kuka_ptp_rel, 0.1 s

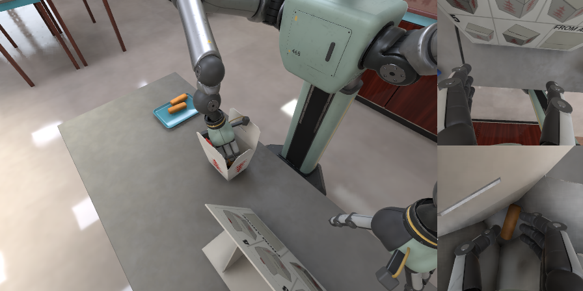R joints 110 14 -116 95 -57 29 108, 496 12 911, -17 21 -96, 42 90 12, 32, tips 0 -26 145, 23 24 146, 0 24 146, -23 24 147. L joints -24 142 12 94 -61 44 -146, 517 449 1069, 0 0 -100, 0 -100 0, 126, tips 0 76 145, 23 -74 147, 0 -74 147, -23 -74 147. Torso joints 678. Base. Camera 789 358 1531, -36 -50 -79, -78 62 -4

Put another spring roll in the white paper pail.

R: PTP_REL {A1 0.89, A2 0.20, A3 0.60, A4 0.12, A5 -0.73, A6 0.87, A7 0.06}
R: GRIP(32.0)
